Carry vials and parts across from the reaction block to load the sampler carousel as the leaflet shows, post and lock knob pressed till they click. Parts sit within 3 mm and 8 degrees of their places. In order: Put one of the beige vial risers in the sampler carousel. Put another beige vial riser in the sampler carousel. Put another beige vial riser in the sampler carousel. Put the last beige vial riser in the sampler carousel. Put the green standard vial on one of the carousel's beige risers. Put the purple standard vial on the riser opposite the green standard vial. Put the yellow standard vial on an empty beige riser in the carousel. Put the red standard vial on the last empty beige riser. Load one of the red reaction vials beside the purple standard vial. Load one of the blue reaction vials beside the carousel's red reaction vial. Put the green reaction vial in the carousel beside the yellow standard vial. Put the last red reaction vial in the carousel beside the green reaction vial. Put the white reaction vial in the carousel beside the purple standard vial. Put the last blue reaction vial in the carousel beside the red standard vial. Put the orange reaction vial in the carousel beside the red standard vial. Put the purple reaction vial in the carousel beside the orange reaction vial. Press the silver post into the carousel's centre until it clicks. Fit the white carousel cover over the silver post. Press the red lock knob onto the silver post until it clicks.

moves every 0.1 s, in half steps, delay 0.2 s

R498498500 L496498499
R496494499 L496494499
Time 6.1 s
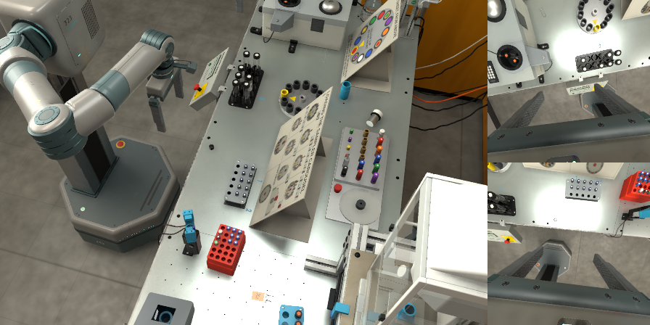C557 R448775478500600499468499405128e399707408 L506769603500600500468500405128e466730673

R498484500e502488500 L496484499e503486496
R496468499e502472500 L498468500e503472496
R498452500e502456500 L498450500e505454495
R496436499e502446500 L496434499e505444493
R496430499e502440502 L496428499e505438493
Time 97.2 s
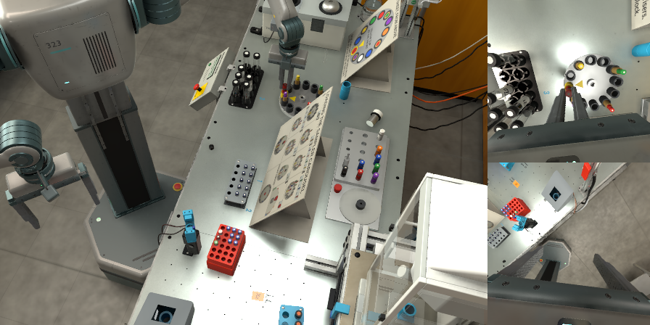C557 R400741376499600500410499457128e316674362 L542824547500600500596501473015e505706606

L496500501
hold
hold
L498498502500500500514
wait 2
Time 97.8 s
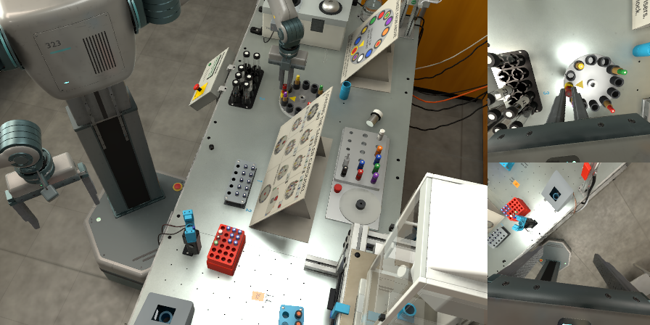C557 R400741376499600500410499457128e316674362 L542824547500600500596500473015e505706605

hold
L496496499
L498480500e491498507
L500460500e484488512
L511430493e486478510
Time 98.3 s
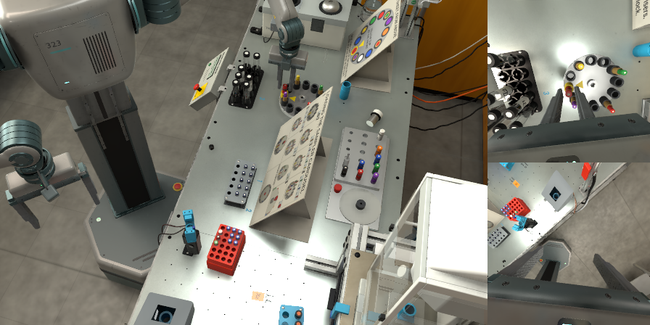C557 R400741376499600500410499457128e316674362 L542824547499600500596501473029e506706605

L526408483e495472505
L551398467e517474490
L575400452e540484475
L596412434e567492455
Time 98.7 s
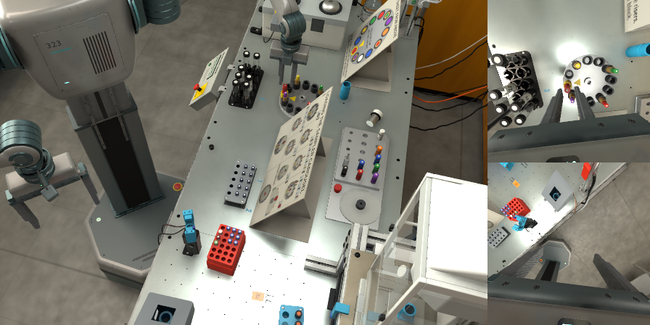C557 R400741377499600500410499457128e316674362 L543818546500600500596500473029e503704607

L607428424e581498442
L614444417e590502430
L615454411e596510416
L614464403
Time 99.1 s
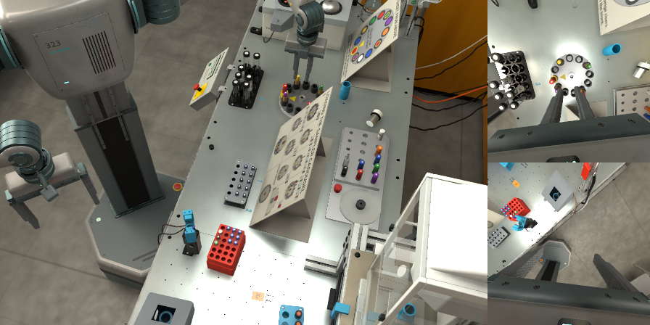C557 R400741376499600500410499457128e317674362 L554803539500600500596501473029e511702602

L609472396
L604478391
L600484384
L591490377
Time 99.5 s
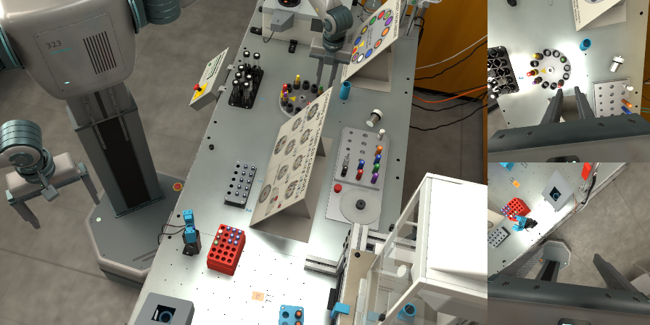C557 R400741377499600500410499457128e316674362 L574796523499600500596501473029e526703588

L582494370
L567502364
L554510358
L544520355
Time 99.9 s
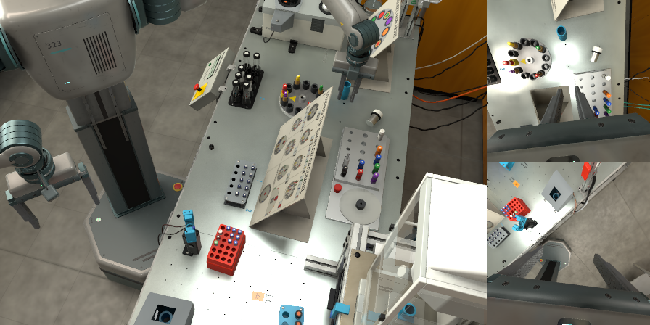C557 R400741376499600500410499457128e316674362 L589795505499600500596501473029e539703569

L536530356e552506352
L529546361e541512350
L523558372
L516564399
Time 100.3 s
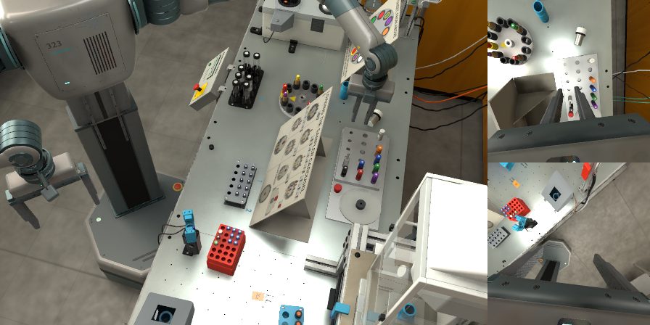C557 R400741376499600500410499457128e316673362 L597798483498600501596502473029e549704548

L505564430
L501552460
L498536482
L499520494498500498500
